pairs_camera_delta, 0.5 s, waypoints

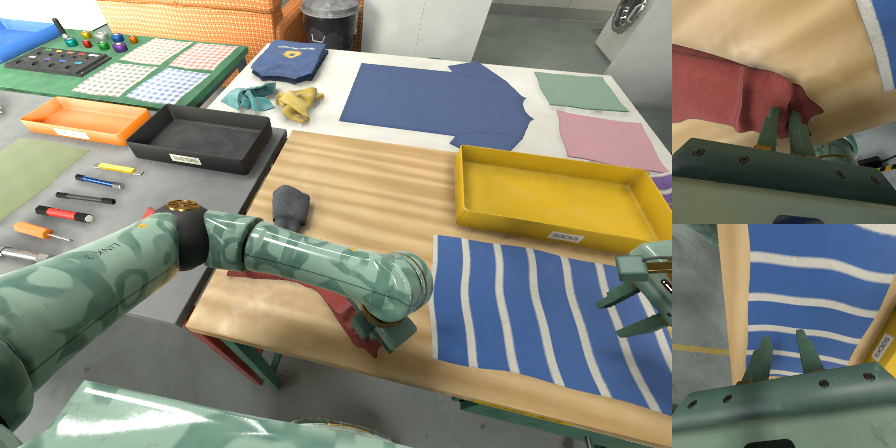R 421 138 429, 0 62 79, -14 -78 61, 33. L 64 193 533, -5 56 83, 59 69 -43, 16. Base. Head 10 52. Camera 1405, 0 -62 -79

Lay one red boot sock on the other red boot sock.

R: position x=+0 y=+0 z=+0 rotation rx=+0.0 ry=+0.1 rz=+0.0 | L: position x=-3 y=-3 z=+4 rotation rx=+0.0 ry=-0.3 rz=+0.3 grip=-9 | base forward=+0 left=+0 turn_left=+0.0
